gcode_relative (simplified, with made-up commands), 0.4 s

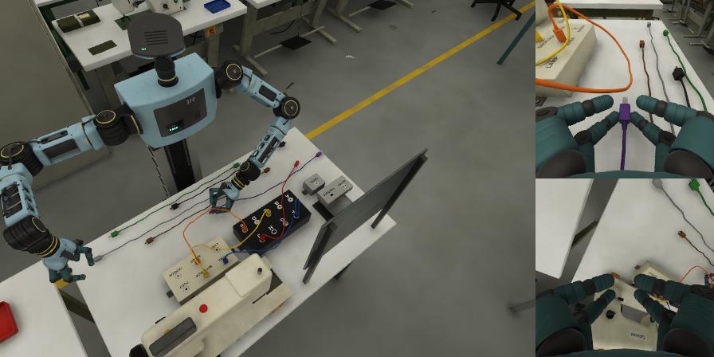R 390 -521 297, 21 15 -97, -57 82 0, 20, tips 19 -19 109, 19 18 108, -19 21 131, -19 -21 131. L 331 -38 58, 3 -87 -50, -100 -3 0, 24, tips 19 20 109, 19 -20 109, -19 -13 130, -19 14 129. Base. Camera 959 -329 1306, -41 38 -83, 61 79 6

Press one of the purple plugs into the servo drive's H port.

T1 G91 G1 X0.0 Y0.0 Z0.0 A0.0 B0.0 C0.0 S20.7
T2 G91 G1 X-3.0 Y25.9 Z34.5 A0.0 B0.0 C0.0 S23.4
